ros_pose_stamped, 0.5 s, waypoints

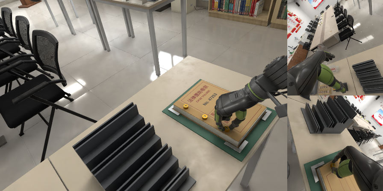R 330 -290 48, 0 1 -100, 93 38 0, 3, tips 12 33 124, 19 59 126, 7 45 69, -10 41 62, -21 40 57. L 515 29 540, 0 0 -100, -100 0 0, 96, tips 15 12 123, 21 -106 124, 4 -106 125, -13 -107 122, -28 -104 102. Camera 270 132 567, 49 -57 -66, -83 -53 -16
right_pose: {position: {x: 0.3302, y: -0.2903, z: 0.0484}, orientation: {x: -0.558, y: -0.830, z: -0.003, w: 0.001}}
right_gripper: {position: 0.0035}
right_thumb: {thumb_x: 0.0117, thumb_y: 0.0332, thumb_z: 0.1242}
right_index: {index_x: 0.0186, index_y: 0.0586, index_z: 0.1256}
right_middle: {middle_x: 0.0066, middle_y: 0.0447, middle_z: 0.0691}
right_ring: {ring_x: -0.0097, ring_y: 0.0412, ring_z: 0.0617}
right_little: {little_x: -0.0211, little_y: 0.0396, little_z: 0.0567}
left_pose: {position: {x: 0.5150, y: 0.0295, z: 0.5404}, orientation: {x: 0.707, y: -0.707, z: -0.001, w: 0.000}}
left_gripper: {position: 0.0960}
left_thumb: {thumb_x: 0.0150, thumb_y: 0.0120, thumb_z: 0.1231}
left_index: {index_x: 0.0211, index_y: -0.1056, index_z: 0.1242}
left_middle: {middle_x: 0.0040, middle_y: -0.1062, middle_z: 0.1253}
left_ring: {ring_x: -0.0126, ring_y: -0.1069, ring_z: 0.1215}
left_little: {little_x: -0.0282, little_y: -0.1044, little_z: 0.1022}

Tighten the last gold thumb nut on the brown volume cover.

right_pose: {position: {x: 0.3301, y: -0.2906, z: 0.0479}, orientation: {x: -0.559, y: -0.829, z: -0.003, w: 0.001}}
right_gripper: {position: 0.0108}
right_thumb: {thumb_x: 0.0152, thumb_y: 0.0284, thumb_z: 0.1237}
right_index: {index_x: 0.0159, index_y: 0.0643, index_z: 0.1252}
right_middle: {middle_x: 0.0066, middle_y: 0.0446, middle_z: 0.0683}
right_ring: {ring_x: -0.0098, ring_y: 0.0409, ring_z: 0.0609}
right_little: {little_x: -0.0210, little_y: 0.0396, little_z: 0.0568}
left_pose: {position: {x: 0.5150, y: 0.0292, z: 0.5404}, orientation: {x: 0.707, y: -0.707, z: -0.001, w: 0.000}}
